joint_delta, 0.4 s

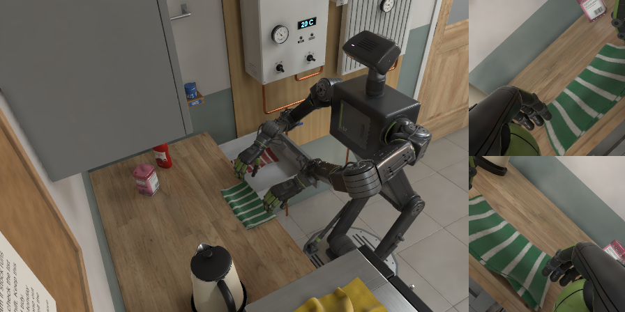R joints 15 39 -22 128 23 -71 29, 473 -188 956, 28 7 -96, 93 22 28, 49, tips 14 15 124, 21 79 125, 4 79 125, -12 80 122, -27 81 110. L joints 100 20 -125 123 21 -73 117, 464 20 959, 32 -6 -95, -93 20 -32, 50, tips 15 -14 124, 21 -79 125, 4 -79 125, -12 -80 122, -28 -81 109. Torso joints 466. Base. Camera 939 875 2002, -28 -73 -62, -90 43 -9

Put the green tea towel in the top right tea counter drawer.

R483491489495475515503501t500500500i500500500m500499500r500500500l500500500 L482487502473509513492501t500500500i500500500r500500500l500500500 B500500500
